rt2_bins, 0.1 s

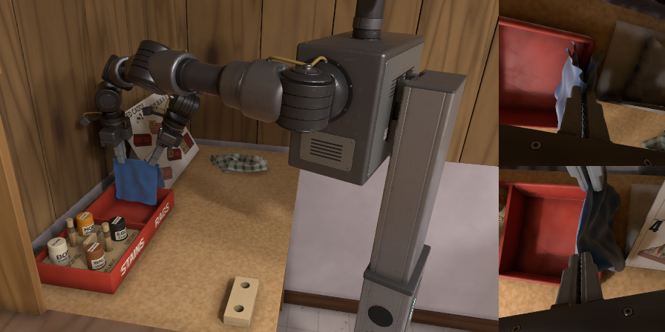R 616 122 166, 37 33 -87, 66 -75 0, 2. L 708 162 166, 5 -15 -99, 38 -91 16, 4. Base. Camera -231 919 683, 48 -77 -42, -84 -54 3

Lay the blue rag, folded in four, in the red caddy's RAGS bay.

0 125 135 122 130 126 128 255 125 135 122 131 129 129 255 128 128 128
